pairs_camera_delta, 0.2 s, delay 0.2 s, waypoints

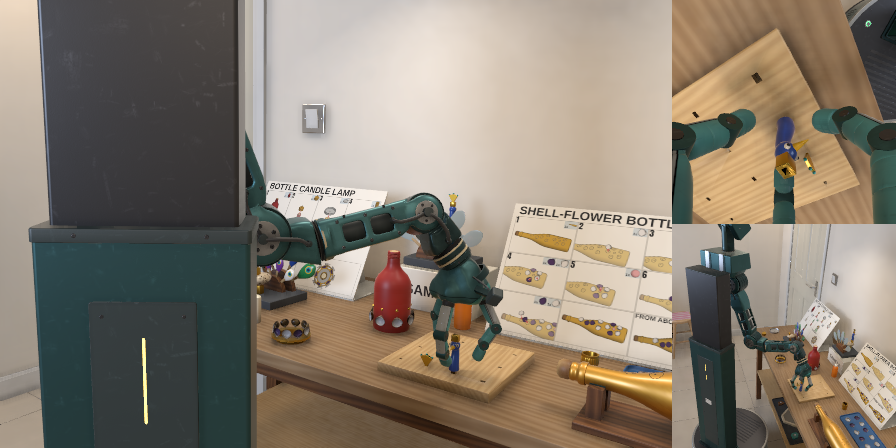R 203 215 1004, -2 99 16, -99 -4 11, 54, tips 0 -35 152, 30 18 152, -31 18 153. Base. Camera 424, 2 -99 -16

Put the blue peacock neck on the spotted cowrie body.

position x=+0 y=+8 z=+1 rotation rx=+0.2 ry=+0.1 rz=-0.2 grip=-1 thumb thumb_x=+0 thumb_y=+0 thumb_z=+0 index index_x=+0 index_y=+0 index_z=+0 middle middle_x=+1 middle_y=-1 middle_z=+0 | base forward=+0 left=+0 turn_left=+0.0
